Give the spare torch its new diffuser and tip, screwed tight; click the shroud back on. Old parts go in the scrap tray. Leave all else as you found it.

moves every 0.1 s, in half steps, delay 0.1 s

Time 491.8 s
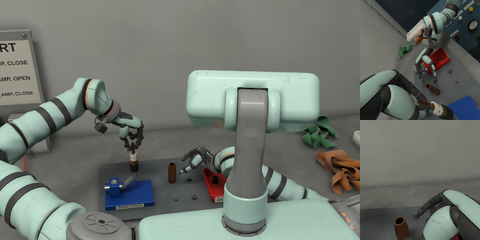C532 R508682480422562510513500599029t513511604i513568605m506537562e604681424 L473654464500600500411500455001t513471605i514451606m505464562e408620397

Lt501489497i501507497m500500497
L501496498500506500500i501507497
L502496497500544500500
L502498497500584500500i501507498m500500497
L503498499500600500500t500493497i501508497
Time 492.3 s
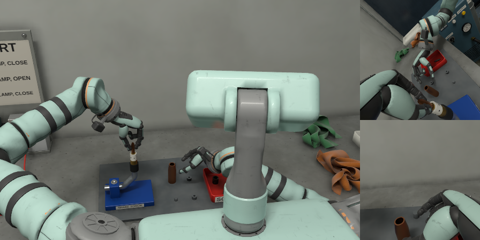C532 R508682479422562510513500599029t513511604i513568605m506537562e604681424 L472654464500600500405500468000t513468604i513451605m505464559e410621399

L503496499500604500500m500500497
L504496498501606503500
L502496497501606503500m500500497
L502496497499604502500
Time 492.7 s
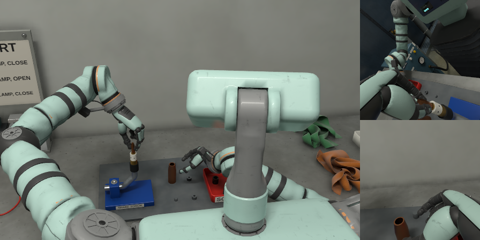C532 R508682480422562510513500599029t513511604i513568605m506537562e604681424 L473654464501600500411500545000t513468604i513451605m506463556e422617412

L502496497499604502500
L502496497502606501500t501492498m500499498
L501496498503604502500
L499496497502604504500
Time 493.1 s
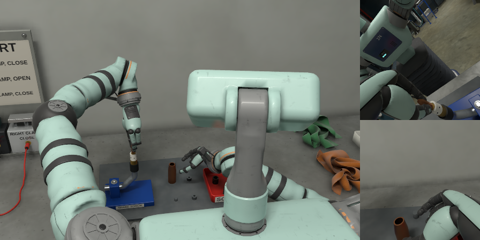C532 R508682480422562510513500599029t513511604i513568605m506537562e604681424 L473654464502600500471501596000t513468604i513451605m506463554e441606421

L499496497501604503500
L499496497501606503500
L498496496502606504500
L497496498501606503500
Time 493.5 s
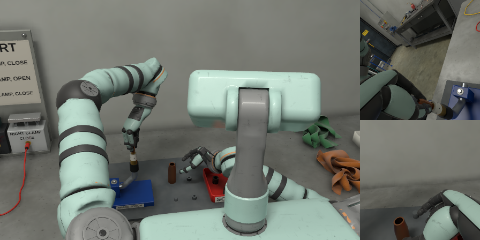C532 R508682480422562510513500599029t513511604i513568605m506537562e604681424 L473654464501600500548500588000t513468604i513450605m506462553e453595421

L497496498501606503500
L497496498502604501500
L498496499500604500500e458480473
L498496499500604500500
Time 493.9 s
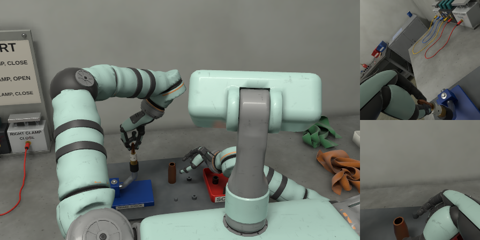C532 R508682479422562510513500599029t513511604i513568605m506537562e604681424 L473654464500600500597500525000t512468604i513451605m506462553e451587416

L497496501501602498500
L498496499501602498500
L498496499500604500500
L498496499498602499500
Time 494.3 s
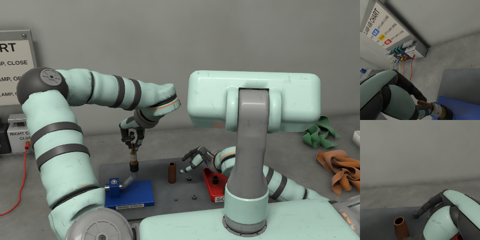C532 R508682479422562510513500599029t513511604i513568605m506537562e604681425 L473654464499600500585500447000t512469605i513452605m506462553e438584408

L498496499499602497500
L498496499499604497500
L498496499501596498500
L500496500502558497500
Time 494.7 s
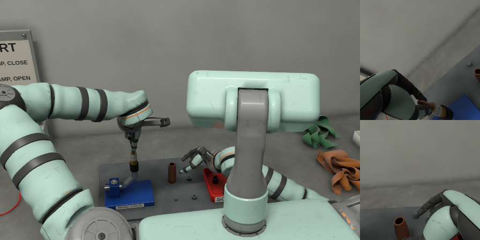C532 R508682480422562510513500599029t513511604i513568605m506537562e604681425 L473654464499600499521500402000t512469605i513452604m506462553e421589397

hold
hold
hold
L500496500500500500500t502493498i501505499
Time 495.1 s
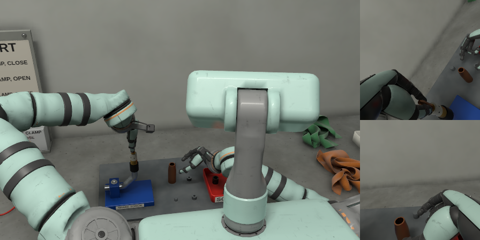C532 R508682479422562510513500599029t513511604i513568605m506537562e604681425 L473654464500600500495500400000t513469605i513452604m506462553e416592393

Lt500498499i500502499
Lt500501500i500499500
Lt500501500
Lt500501500i500498500
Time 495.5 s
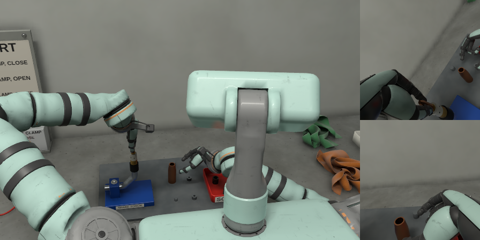C532 R508682480422562510513500599029t513511604i513568605m506537562e604681425 L473654464500600501494501400001t513471605i513451604m506462553e416592393

Lt500502500i500497500
Lt500507499i500493500m500500501
Lt500509499i500492500m500500502
Li499494501m500501506
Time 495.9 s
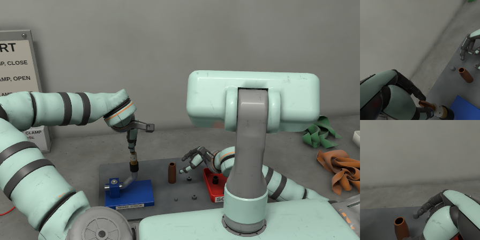C532 R508682480422562510513500599029t513511604i513568605m506537562e604681425 L473654464500600500495500400008t513475605i513446604m506462553e416592393

Lt499504500m500501507
L502498497500492500500t500501500m500501506
L502498497500456500500i500499500m500500502
L501498498500416500500m500500502
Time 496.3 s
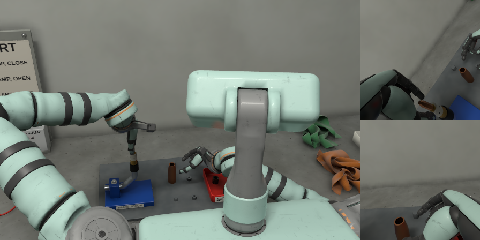C532 R508682480422562510513500599029t513511604i513568605m506537562e604681425 L472654464500600500502500400015t513481604i513442605m506464560e416591394

L503496499500398500500
L503496499499394502500
L503496499501394503500m500500501
L502496497501394503500
